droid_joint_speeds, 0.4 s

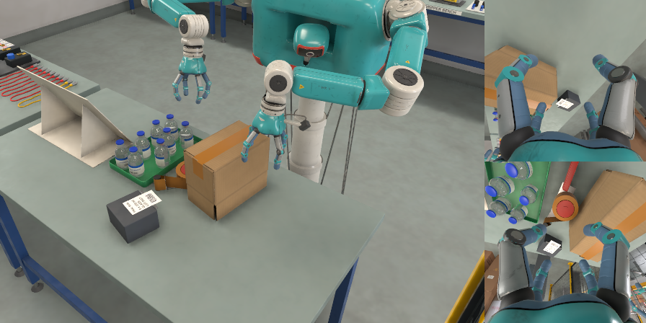R joints 67 69 -69 128 74 -76 10, 401 -238 310, 22 8 -97, 40 90 17, 74, tips 0 -44 123, 43 0 123, 0 43 123, -43 0 123. L joints 71 32 -59 85 71 -90 -51, 522 105 305, 13 -7 -99, 38 92 -1, 103, tips 0 59 124, 58 0 124, 0 -58 123, -58 0 124. Torso joints 644. Base. Camera 1300 558 969, -66 -44 -61, -56 83 1

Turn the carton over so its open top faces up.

[-0.33, 0.13, 0.18, -0.21, 0.42, 0.48, 0.28, 0.13, 0.000, -0.020, 0.000, 0.019, 0.000, 0.000, 0.000, 0.019, 0.000, -0.019, 0.000, 0.000, -0.44, 0.06, 0.38, 0.29, 0.21, 0.10, 1.45, 0.13, 0.000, 0.000, 0.000, 0.000, 0.000, 0.000, 0.000, 0.000, 0.000, 0.000, 0.000, 0.000, 0.000, 0.001, 0.000, 0.000]
